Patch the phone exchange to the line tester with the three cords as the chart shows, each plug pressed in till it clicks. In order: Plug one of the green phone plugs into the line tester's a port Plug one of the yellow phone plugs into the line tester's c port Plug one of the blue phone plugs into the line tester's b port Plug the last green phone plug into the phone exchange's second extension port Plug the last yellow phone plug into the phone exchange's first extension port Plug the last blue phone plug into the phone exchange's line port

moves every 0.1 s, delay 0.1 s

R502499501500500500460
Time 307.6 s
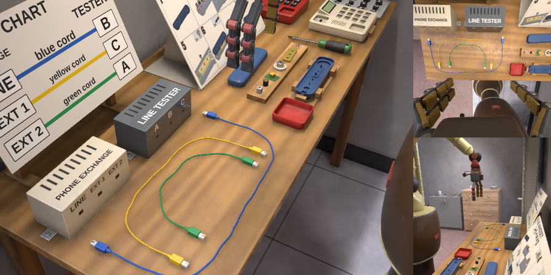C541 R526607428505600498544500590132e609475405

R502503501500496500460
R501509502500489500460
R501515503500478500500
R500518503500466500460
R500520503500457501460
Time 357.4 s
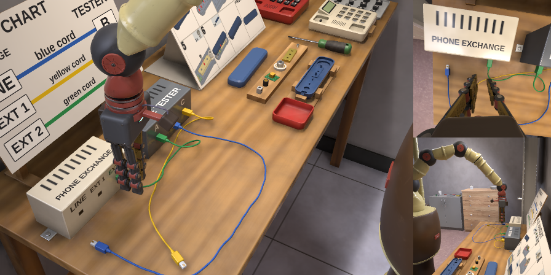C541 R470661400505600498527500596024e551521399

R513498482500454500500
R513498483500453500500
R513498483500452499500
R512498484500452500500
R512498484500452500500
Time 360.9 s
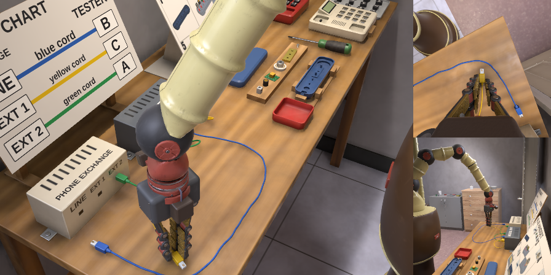C541 R494677371497600504420500440013e554523382

R501489501
R500481502500501500500
R498479504500505500500
R495482506500511500500
R493489508500523500500
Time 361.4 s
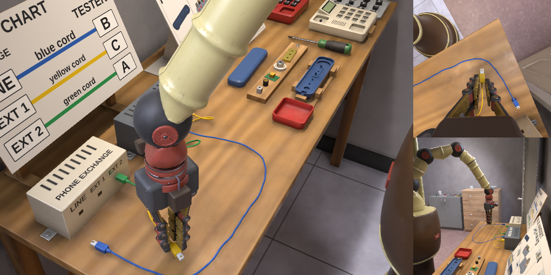C541 R493671372497600505418500442013e556519383

R490493509500535500500
R489496510500543500500
R490498510500546500500
R490499510500548500500
R490498510500548501500
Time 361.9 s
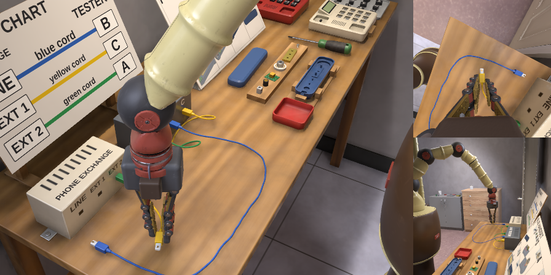C541 R486668375501600505401501511013e554519385

R490498511500548501500
R490498511500548500500
R490498511500548500500
R490498510500548500500
R490497509500549500500
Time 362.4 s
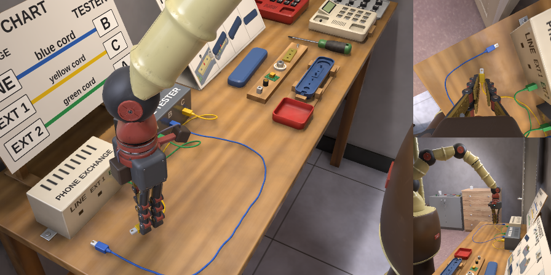C541 R477668381505600503446500584013e552522389

R490497509500549500500
R489497510500548501500
R490498510500546500500
R490498510500538500500
R489498511500529501500
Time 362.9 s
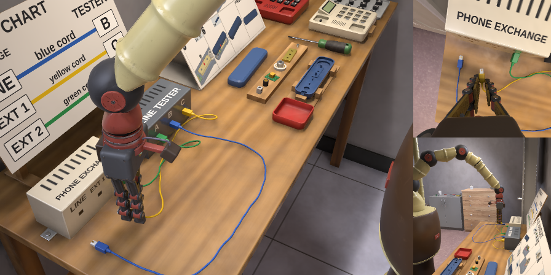C541 R470668387505600498529500596013e549525391

R488499511500517501500
R486498510500507500500
R488498509
R490498508
R495498505
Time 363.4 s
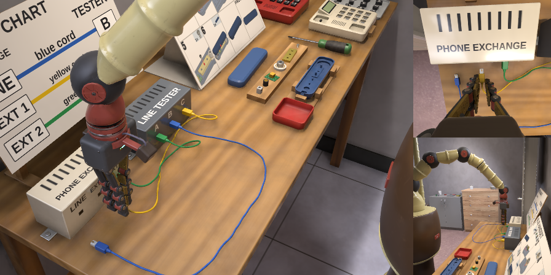C541 R462668393505600497549500587013e546530394

hold
hold
hold
hold
hold
R500498502
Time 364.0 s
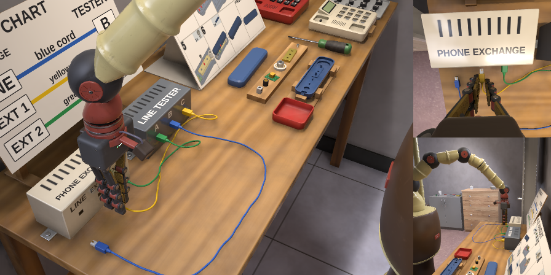C541 R461668394505600497549500587013e545530395

R498497503
R497496503
R497497503
R497498504
R497499504
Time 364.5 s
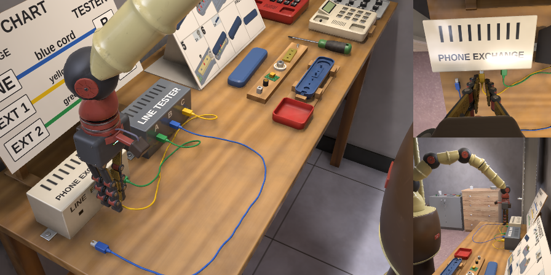C541 R460668395505600497549500587013e545531396

R496499504
R496499504
R494499505501501501500
R492499506
R501499501500500500500
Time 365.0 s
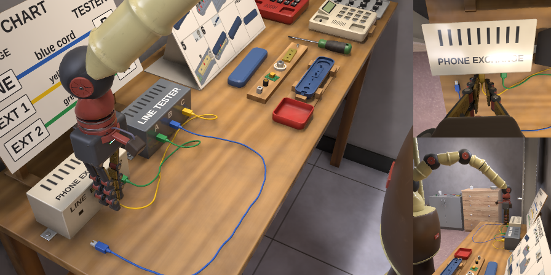C541 R458668396506600497549500587013e543533396

R505499500500500501500
R506499499500500501500
hold
hold
hold
R506498500
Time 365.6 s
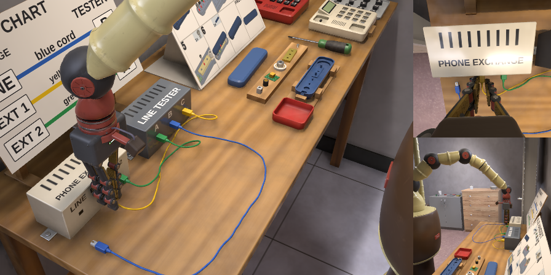C541 R458668396504600497549500587013e544532396

R507497499
R507497500
hold
hold
hold
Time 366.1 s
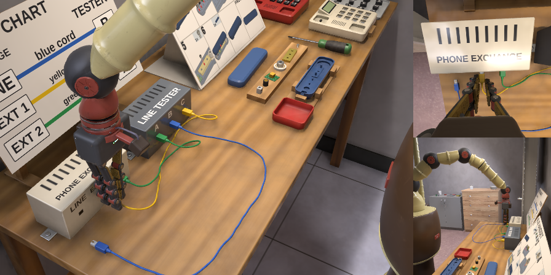C541 R460668396505600497549500587013e544531396

hold
hold
R502496499
R502494500
hold
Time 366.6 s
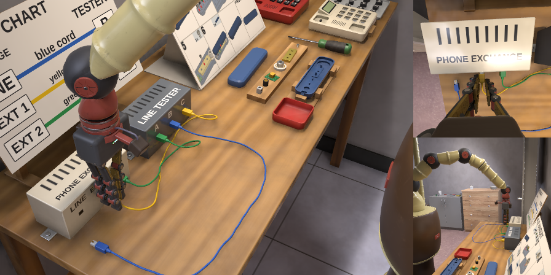C541 R459668396505600497549500587013e544531396

hold
hold
R501498500
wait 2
R502497500
hold
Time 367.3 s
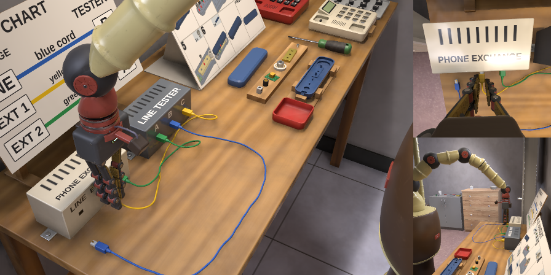C541 R459667396505600497549500587013e545531396

hold
R502498500
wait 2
R500498501
R498498502
R496498502
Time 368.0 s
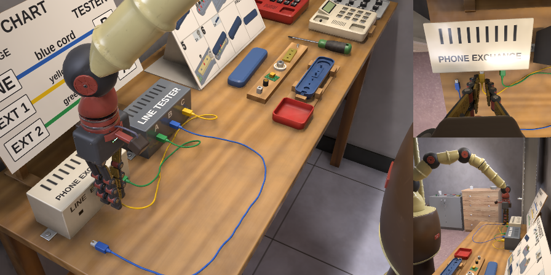C541 R459667396505600497549500587013e545531396

R496499503
R495499504
R493498505
R492498506
R501498501500500501500
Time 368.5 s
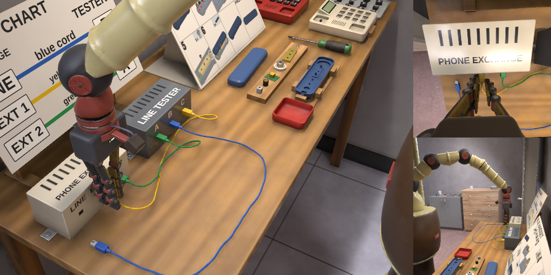C541 R459667396507600496549500587013e543533396

R501497500
hold
R501496501501500501500
hold
hold
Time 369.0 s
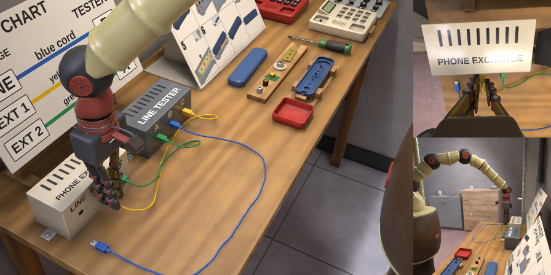C541 R459668396506600497549500587013e544533396

R502496500500500502500
R503496499
R503497499
hold
R502499500
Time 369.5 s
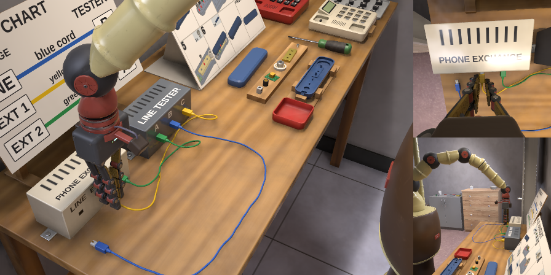C541 R459667396504600497549501587013e545531396

hold
hold
R503498500
R504498499
R504500500
R502501500
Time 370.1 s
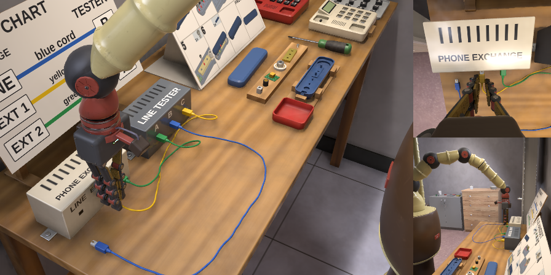C541 R460667395504600497549500587013e545531396

hold
R501499500
hold
hold
R501498501
R499498502
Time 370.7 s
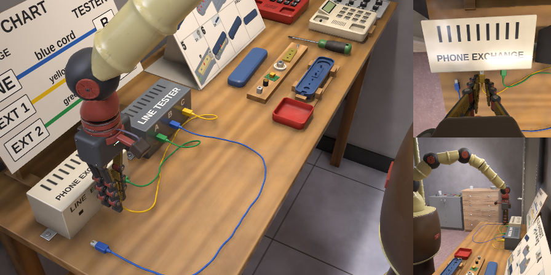C541 R460668395504600497549500587013e545531396

R498498504
R497499504
R497500504
R495499504
R493497505
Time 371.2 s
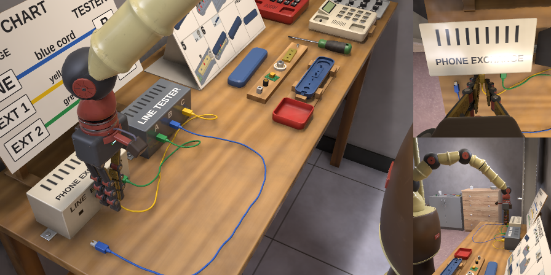C541 R459669396505600497549500587013e544533396

R491497506
R501499501500500501500
R501497501
hold
R501496501
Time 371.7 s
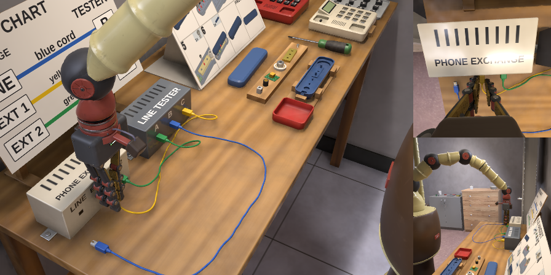C541 R459669396506600496549500587013e543534397

R501496501501500501500
hold
hold
R501496500500500501500
R503497499
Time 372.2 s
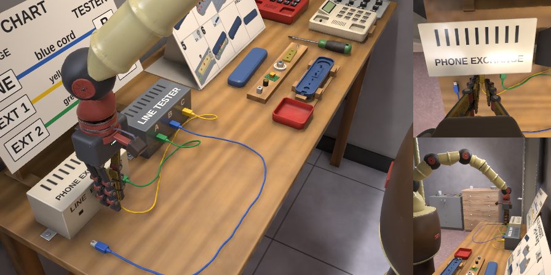C541 R459669397506600497549500587013e543533396

R503497499
hold
hold
hold
R503498500
R505497499
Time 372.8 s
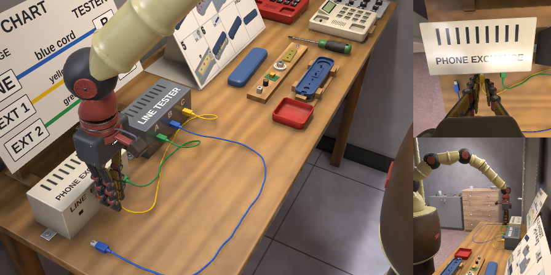C541 R459669396505600497549500587013e544532396

R504494500
R503490500
R502492501
hold
hold
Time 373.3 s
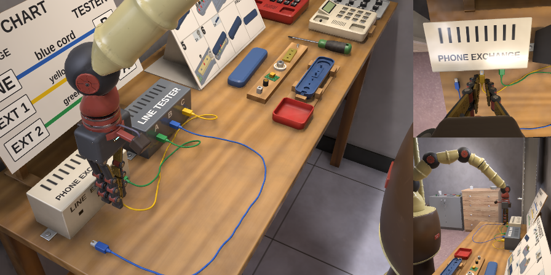C541 R460666396505600497549500587013e545530396

hold
R501497500
R499497501
R497497502
R496499503
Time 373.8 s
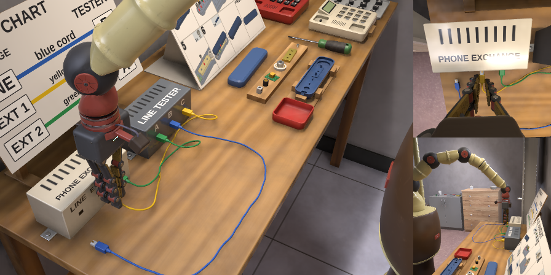C541 R459666396505600497549500587013e545530396

R496500503
R496500504
R494498505
R492498506
R501499501500500500500
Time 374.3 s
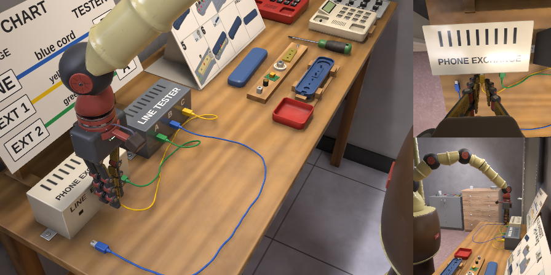C541 R459667396507600496549500587013e543533397

R501497501501500502500
hold
R501496501
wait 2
R501496500
R503497500
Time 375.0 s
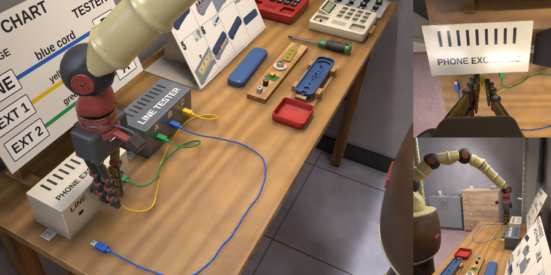C541 R459667397506600497549500587013e544532397

R503497500500500501500
hold
hold
hold
R507500496
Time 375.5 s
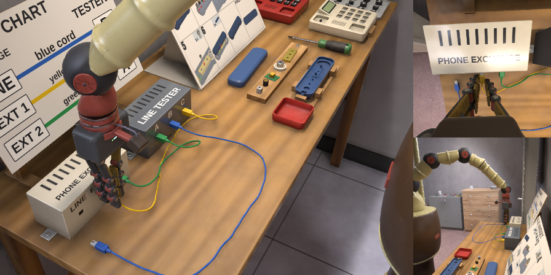C541 R459667397505600497549500587013e545531396

R512503492
R515508491
R513513492
R509516496
R503514499
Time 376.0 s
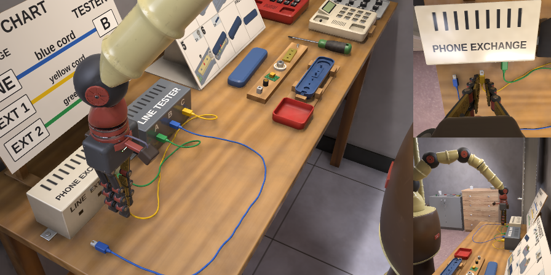C541 R464671393505600497549500587013e545531394

R501510501
R502506500500500501515
R503503500500500501511
hold
hold
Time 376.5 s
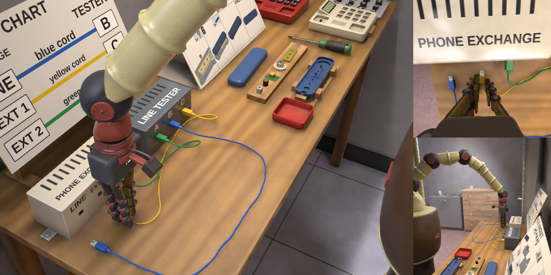C541 R464676393504600497549500587013e544534394

hold
hold
hold
hold
R501497500500500500476
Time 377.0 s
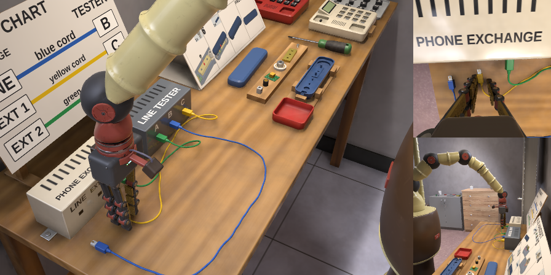C541 R465677392504600497549500587024e544534394

hold
hold
hold
hold
hold
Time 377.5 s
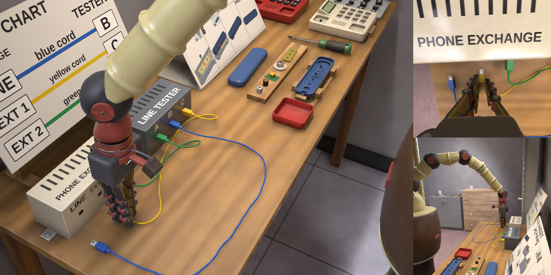C541 R464677392504600497549500587013e544534394

R502494501
R501486501
R499480502
R496477505
R494482506
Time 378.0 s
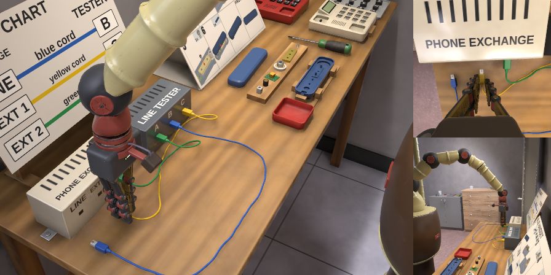C541 R464672393504600497549500587013e545531394

R492491506
R494498504
hold
hold
R502497500
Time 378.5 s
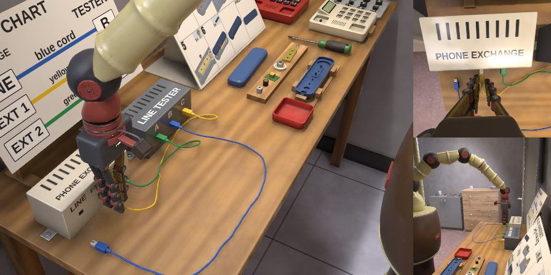C541 R461669395505600497549500587013e545531396

hold
R500497501
R498497502
R497496502
R497497502
